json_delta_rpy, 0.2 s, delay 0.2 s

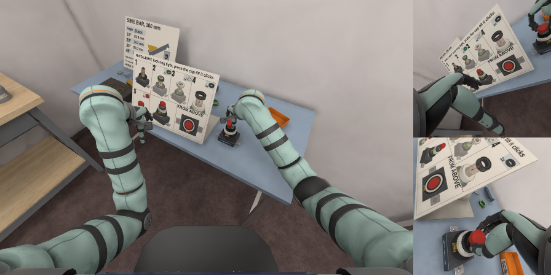R 549 -102 968, 0 0 -100, 99 14 0, 26, tips 12 19 104, 20 58 106, 3 58 105. L 432 193 1064, 0 0 -100, -100 0 0, 81, tips 13 10 103, 18 -89 104, 3 -90 105. Base. Head 0 50. Camera 91 -1 1464, 61 0 -79, 0 -100 0

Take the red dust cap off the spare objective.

{"right": {"position": {"x": 0.0, "y": -0.3, "z": 3.4}, "grip": 0.12}}
